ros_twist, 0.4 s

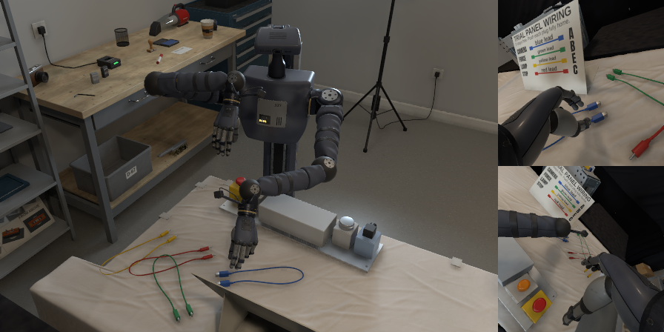R 435 -73 282, 0 0 -100, 100 0 0, 96, tips 15 -12 123, 21 106 124, 4 106 125, -13 107 122, -28 104 102. L 756 30 63, 24 -23 -94, -91 -40 -14, 29, tips 21 -39 124, 21 -83 125, 4 -83 125, -10 -40 68, -21 -38 63. Base. Camera 1715 355 1081, -80 -23 -55, -27 96 0

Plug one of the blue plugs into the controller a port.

right_twist: {linear: {x: 0.000, y: 0.000, z: 0.000}, angular: {x: 0.00, y: 0.00, z: 0.00}}
right_gripper: {position: 0.096}
right_thumb: {thumb_x: 0.000, thumb_y: 0.000, thumb_z: 0.000}
right_index: {index_x: 0.000, index_y: 0.000, index_z: 0.000}
right_middle: {middle_x: 0.000, middle_y: 0.000, middle_z: 0.000}
right_ring: {ring_x: 0.000, ring_y: 0.000, ring_z: 0.000}
right_little: {little_x: 0.000, little_y: 0.000, little_z: 0.000}
left_twist: {linear: {x: 0.004, y: -0.002, z: -0.005}, angular: {x: 0.00, y: 0.00, z: 0.00}}
left_gripper: {position: 0.029}
left_thumb: {thumb_x: 0.000, thumb_y: 0.000, thumb_z: 0.000}
left_index: {index_x: 0.000, index_y: 0.000, index_z: 0.000}
left_middle: {middle_x: 0.000, middle_y: 0.000, middle_z: 0.000}
left_ring: {ring_x: 0.000, ring_y: 0.000, ring_z: 0.000}
left_little: {little_x: 0.000, little_y: 0.000, little_z: 0.000}
cmd_vel: {linear: {x: 0.000, y: 0.000}, angular: {z: 0.000}}
